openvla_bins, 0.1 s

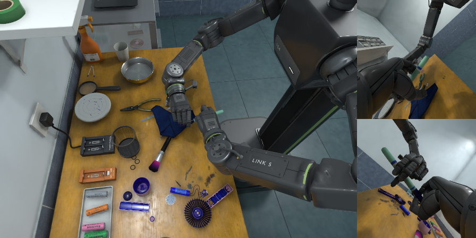R 30 28 698, 15 96 23, 15 21 -97, 0, tips 17 33 88, 16 44 92, 5 38 52, -9 36 47, -18 35 43. L 93 7 696, -11 5 99, 17 99 -3, 43, tips 13 -13 104, 21 -68 105, 6 -68 105, -9 -34 51, -18 -34 46. Camera 721, 1 -54 -84

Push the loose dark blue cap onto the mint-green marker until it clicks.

128 128 128 128 128 128 0 128 128 128 128 128 128 128 128 128 128 128 128 128 128 128 128 128 128 128 128 128 143 128 128 128 128 128 128 128 128 128 128 128 130 128 128 128
